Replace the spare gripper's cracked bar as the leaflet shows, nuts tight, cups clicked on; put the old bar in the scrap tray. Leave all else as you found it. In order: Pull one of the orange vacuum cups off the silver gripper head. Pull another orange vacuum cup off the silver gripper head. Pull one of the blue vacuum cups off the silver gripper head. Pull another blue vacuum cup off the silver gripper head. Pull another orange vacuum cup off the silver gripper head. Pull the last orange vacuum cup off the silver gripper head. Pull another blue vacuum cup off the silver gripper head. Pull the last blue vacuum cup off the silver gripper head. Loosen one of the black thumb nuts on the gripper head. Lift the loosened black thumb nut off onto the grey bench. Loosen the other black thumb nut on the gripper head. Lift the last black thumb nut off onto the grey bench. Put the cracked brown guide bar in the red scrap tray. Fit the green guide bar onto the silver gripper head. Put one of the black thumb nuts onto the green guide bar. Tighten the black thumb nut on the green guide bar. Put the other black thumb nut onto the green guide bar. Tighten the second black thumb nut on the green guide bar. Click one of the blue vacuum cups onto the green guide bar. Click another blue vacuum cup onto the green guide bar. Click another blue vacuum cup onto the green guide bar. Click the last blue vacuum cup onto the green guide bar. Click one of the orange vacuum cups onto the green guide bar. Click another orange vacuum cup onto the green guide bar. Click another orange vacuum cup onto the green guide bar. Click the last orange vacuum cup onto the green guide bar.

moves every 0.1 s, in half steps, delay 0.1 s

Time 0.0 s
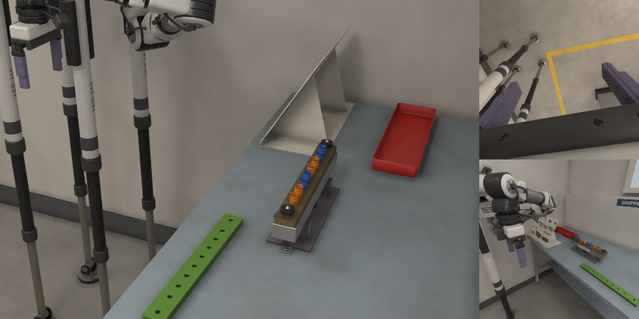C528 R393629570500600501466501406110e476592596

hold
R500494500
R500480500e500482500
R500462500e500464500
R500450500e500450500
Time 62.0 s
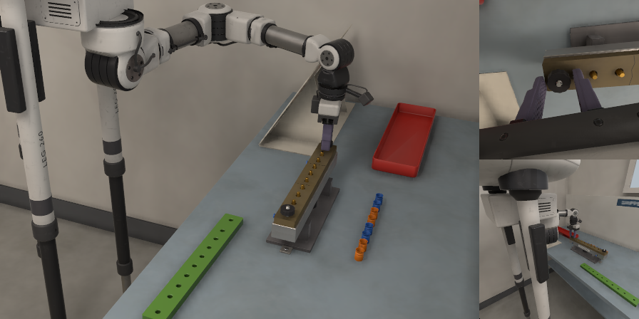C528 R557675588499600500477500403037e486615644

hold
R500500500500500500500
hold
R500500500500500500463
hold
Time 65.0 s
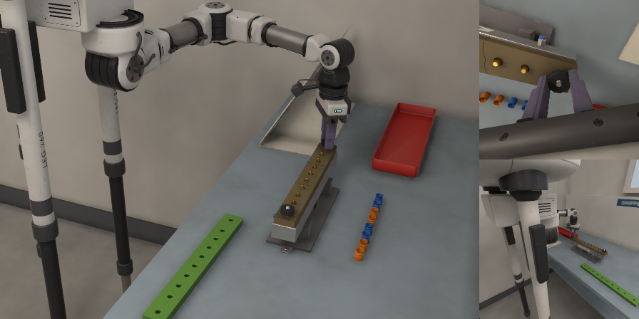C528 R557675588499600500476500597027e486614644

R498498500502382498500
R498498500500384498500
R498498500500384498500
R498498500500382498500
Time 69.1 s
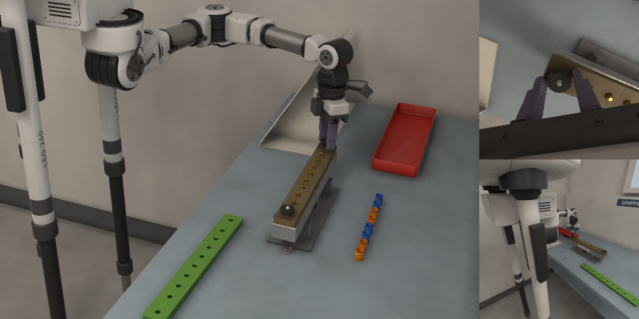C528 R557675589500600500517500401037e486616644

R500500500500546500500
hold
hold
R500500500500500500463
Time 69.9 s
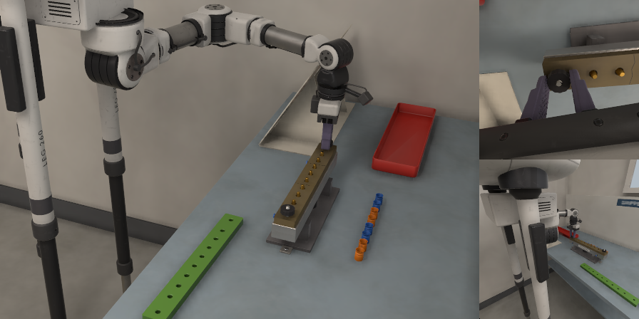C528 R557675589500600500476500403029e486616644

R500500500500470500500
R500498500500428500500
R500498500500396500500
R500498502500386498500
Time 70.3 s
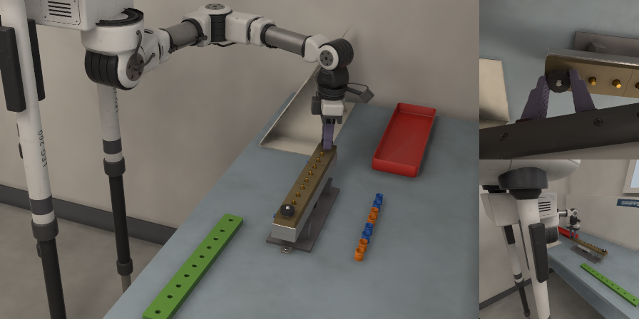C528 R557675588500600500507500400028e486615644

R500498502500384498500
R500498502500382498500e500506500
R500498502498382498500
R500498502498382498500
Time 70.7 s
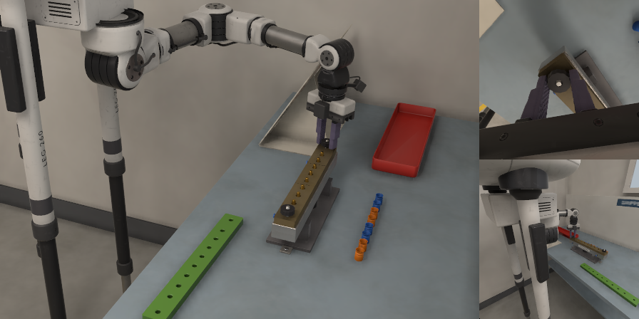C528 R557675588499600501577501436028e486615644

R500498502500382498500
R500498502500382498500
R500498502500382498500
R498498502502384498500
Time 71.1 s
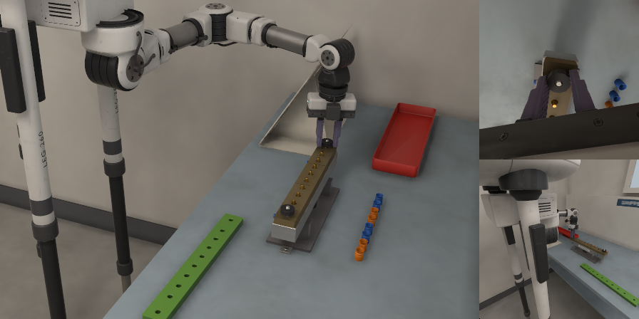C528 R557675588499600500599501511028e486615644

R498498502502384498500
R498498502502382498500
R498498502502382498500
R498498502502382498500
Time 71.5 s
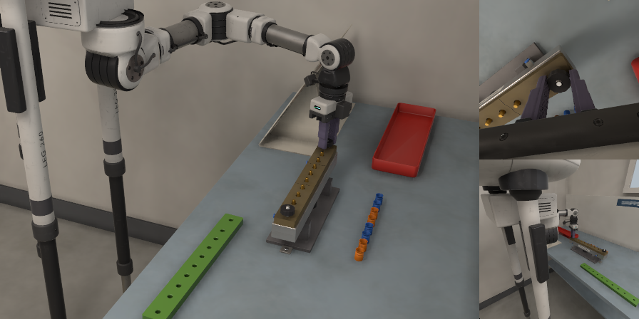C528 R557675588499600500561501579028e486614644

R498498502502384498500
R498496502500384498500
R498496500500382498500e500500500
R498496500500382500500
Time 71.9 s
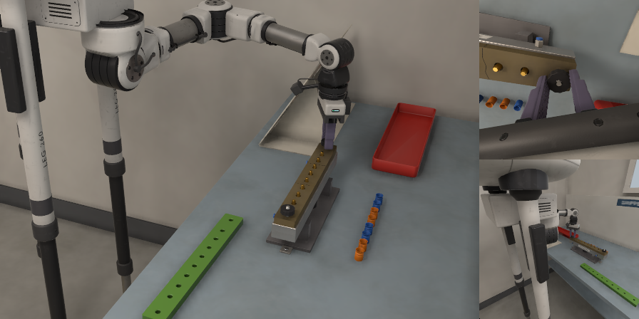C528 R557675589500600500485500599028e486612644

R498496500500382500500
R498496500500384498500
R498496500500384498500
R498496500500382498500
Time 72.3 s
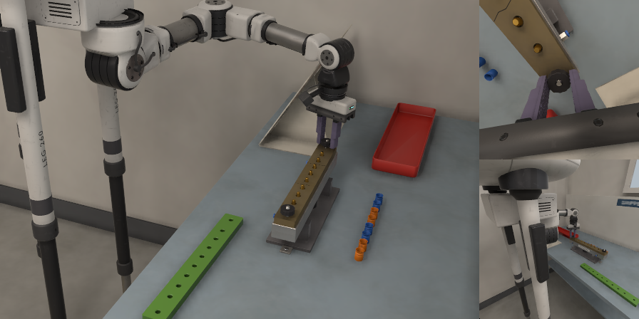C528 R557675589500600500418500558028e486612644

R498496500498382498500
R500496498500384498500
R500496500500412498500
R500496500500454498500
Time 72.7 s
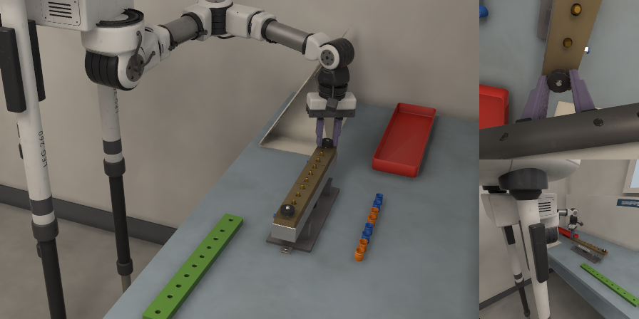C528 R557675589499600500402499482028e486610643

hold
hold
R500496500500500498514
R500496500500500498508
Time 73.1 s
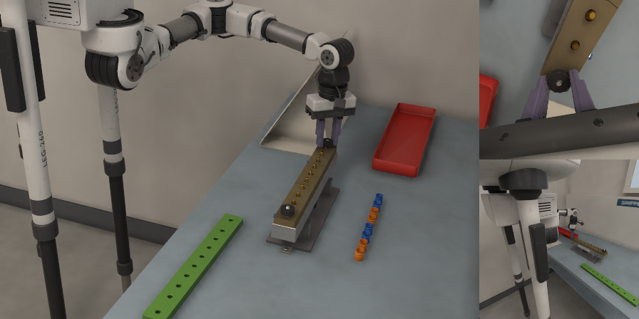C528 R557675589499600500404499471028e486609643

hold
hold
hold
hold
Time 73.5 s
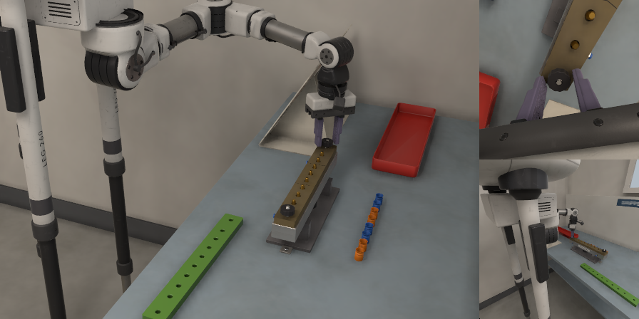C528 R557674589500600500404500471036e485609644

hold
R500502500500528500500
R500502500500572502500
R500502500502604502500e502512500
R500500498502616500500
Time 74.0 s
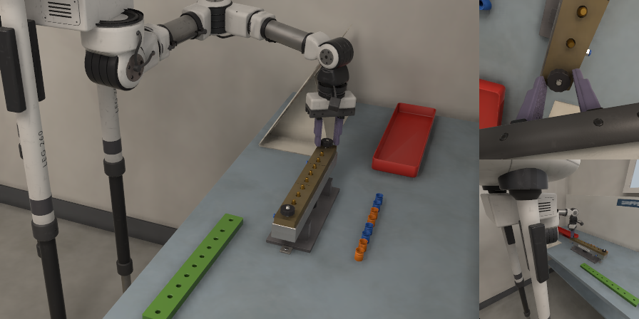C528 R557674589500600500400500492036e485610644

R500502498500616500500
R500500500500616502500
R500500500500616502500
R500500500500618500500
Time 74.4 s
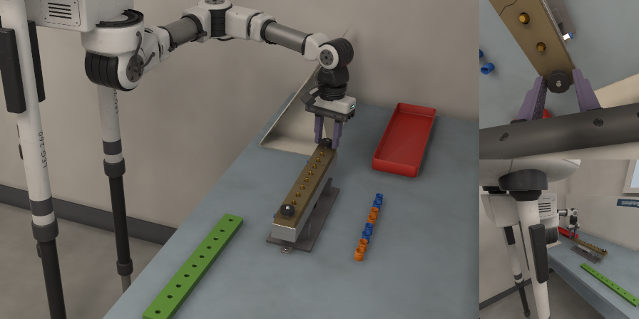C528 R557675589500600500424500565036e486612644

R500500500500618500500
R500500500502618500500e502512500
R500500500502616500500
R500500500500616502500
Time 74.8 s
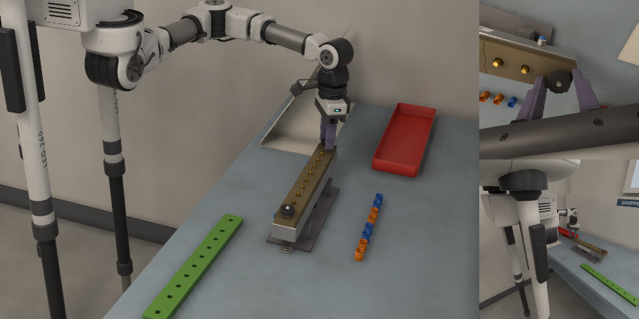C528 R557675589500600500495500600036e486613644

R500500502500616502500
R500500500500618502500
R500500500500618500500
R500500500500618500500
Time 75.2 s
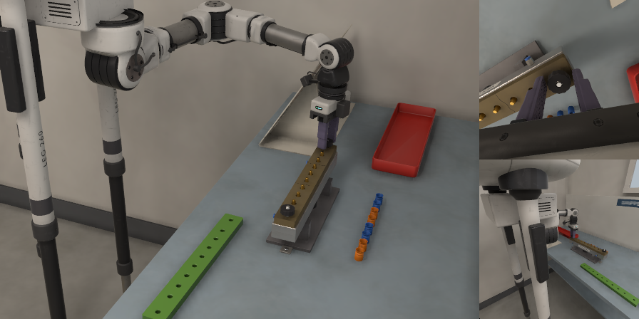C528 R557675589500600500568500573036e486613644

R500500500502616500500e500506500
R500500500502616502500
R500500500502616502500
R500498500500618502500
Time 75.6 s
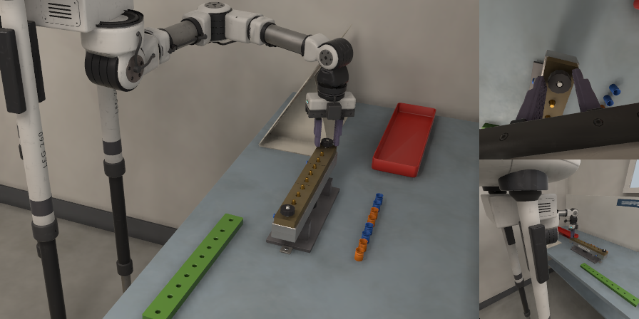C528 R557675589500600500600500501036e486614644

R500500500500618500500
R500500500500618502500
R500500500500616502500e500506500
R500500500500616502500
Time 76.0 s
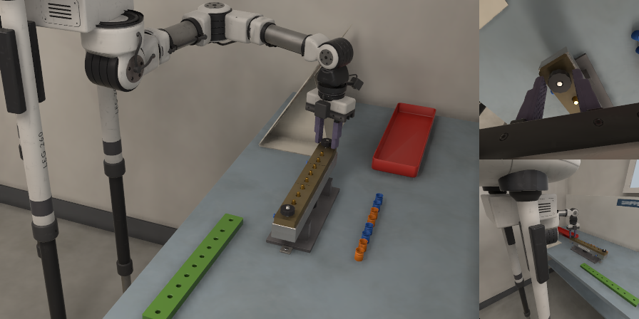C528 R557675589500600500570500428036e486614644

R500500500500616500500
R500498500502616500500
R500500500502590500500
R500500500500546500500
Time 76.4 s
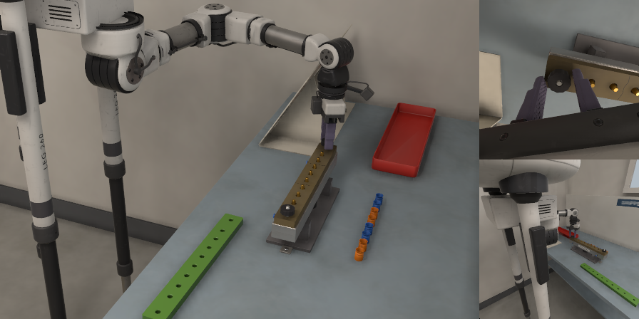C528 R557674589500600500497500400036e485615644

hold
R500500500500500500500
hold
R500500500500500500464
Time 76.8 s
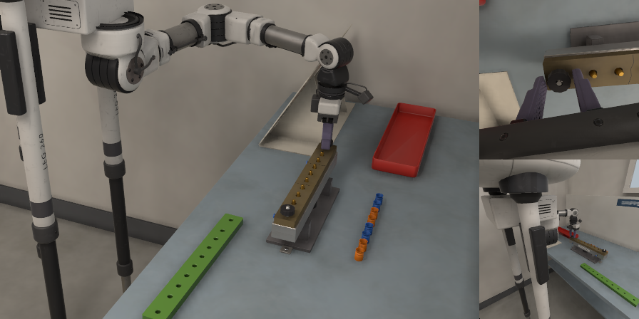C528 R557674589500600500477500403036e485615644

hold
hold
hold
hold
hold
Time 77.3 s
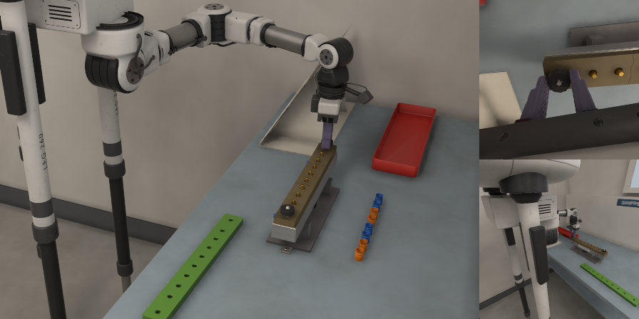C528 R557674589500600500477500403029e485615644

R500500500500490500500
R500500500500452500500
R500500500500410500500
R500500500500388500500
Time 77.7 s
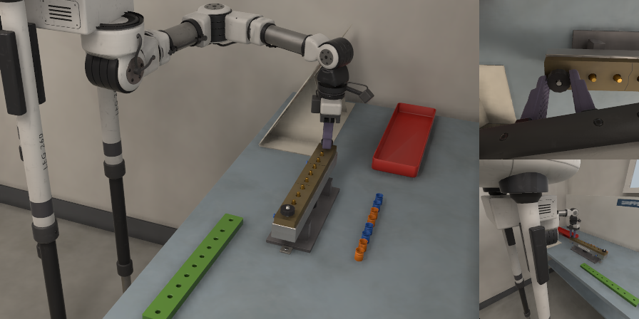C528 R557674588500600500497500400029e485615644

R500500500500384500500
R500500500500384498500
R500500502500382498500
R500500502500382498500
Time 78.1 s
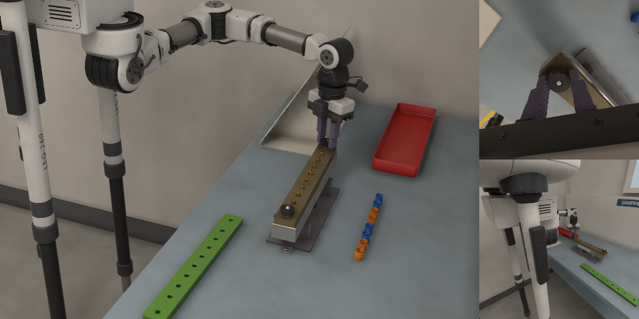C528 R557674588500600500570500428029e486614644

R500500502500382498500
R500500502500382498500e496502503
R500500502500382498500
R500500502499384496500
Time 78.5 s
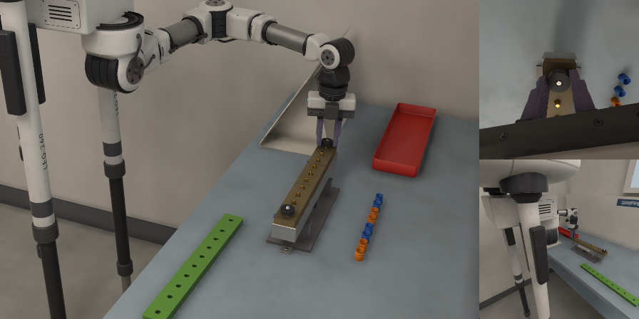C528 R557674588499600501600501501029e486612643

R498500502499384496500
R498500502499382496500
R498498502500382498500
R498498502500382498500
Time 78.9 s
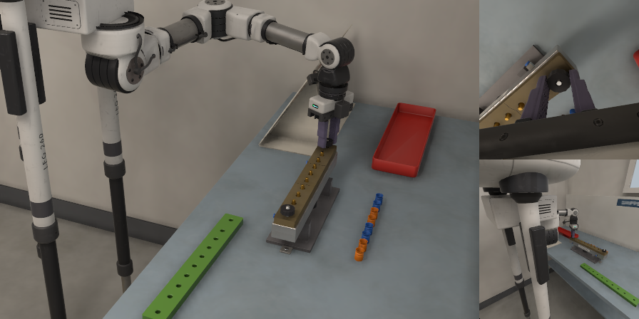C528 R557674588500600500569500573029e486612643

R498498502502384498500
R498498500502384498500
R498498500500382500500
R498498500500382500500
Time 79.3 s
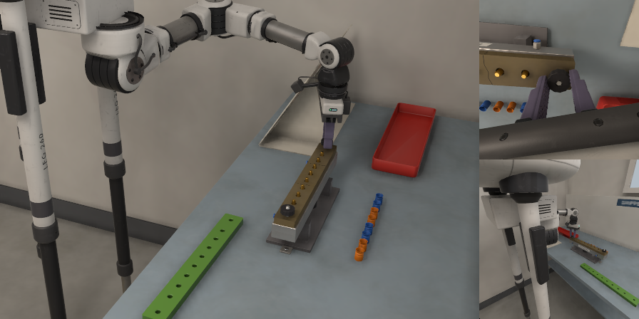C528 R557674588500600500495500600029e486610643

R498498500500384500500e502492498
R498498500500384498500
R498498500500382498500
R498498500500382498500
